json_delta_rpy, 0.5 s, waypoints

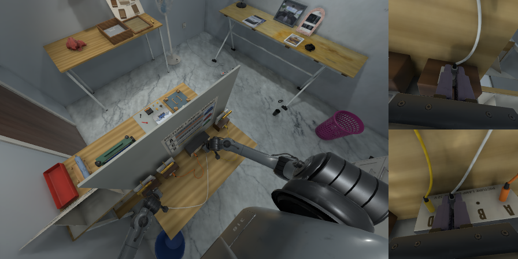R 387 -298 55, 35 1 -94, -4 100 0, 11. L 369 155 55, 34 0 -94, -3 100 -1, 11. Base. Camera 207 -40 978, 33 -28 -90, -65 -76 0

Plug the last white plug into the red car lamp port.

{"right": {"position": {"x": -0.8, "y": -0.3, "z": 1.9}, "rotation": {"roll": -0.3, "pitch": 0.3, "yaw": 0.0}, "grip": 0.29}, "left": {"position": {"x": -0.6, "y": 0.0, "z": 0.1}, "rotation": {"roll": 0.1, "pitch": 0.0, "yaw": 0.0}, "grip": 0.28}, "base": {"forward": -0.4, "left": 0.0, "turn_left": 0.0}}
